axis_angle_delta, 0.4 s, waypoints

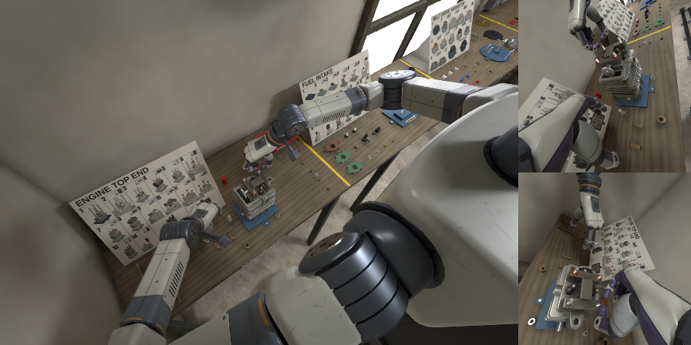R 482 76 225, 0 0 -100, 39 92 0, 6, tips 18 29 107, 19 56 108, 7 44 65, -10 43 57, -22 41 52. L 417 297 170, 0 0 -100, -67 74 0, 81, tips 15 2 124, 24 -95 125, 6 -95 125, -10 -40 66, -21 -39 59. Base. Camera 88 344 950, 44 -31 -84, -58 -82 0

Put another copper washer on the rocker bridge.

right position: 0.0 0.1 -0.2; rotation: 0.10 0.63 0.77 0.1; gripper: 0.0; thumb: 0.0 0.2 -0.2; index: 0.1 -0.5 -0.2; middle: 0.0 0.0 0.0; ring: 0.0 0.0 0.0; little: 0.0 0.0 0.0
left position: 0.0 0.0 0.0; gripper: 8.2; thumb: 0.0 0.0 0.0; middle: 0.0 0.0 0.0; ring: 0.0 0.0 0.0; little: 0.1 0.0 0.0
base: 0.0 0.0 0.0
